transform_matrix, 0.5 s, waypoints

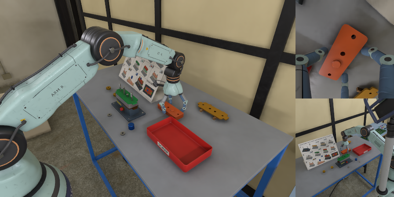R 629 146 23, 0 -1 -100, 99 13 0, 85, tips 0 -51 147, 44 26 146, -43 26 146. Base. Camera 185 -496 568, 37 76 -53, 89 -46 -4
matrix: -0.130 0.991 0.005 0.629 0.991 0.130 -0.005 0.146 -0.006 0.004 -1.000 0.023; gripper: 0.085; thumb: 0.000 -0.051 0.147; index: 0.044 0.026 0.146; middle: -0.043 0.026 0.146
base: 0.000 0.000 0.000

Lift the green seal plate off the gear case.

matrix: -0.130 0.991 0.005 0.623 0.991 0.130 -0.005 0.149 -0.006 0.004 -1.000 0.063; gripper: 0.088; thumb: 0.000 -0.052 0.147; index: 0.045 0.026 0.146; middle: -0.045 0.026 0.146
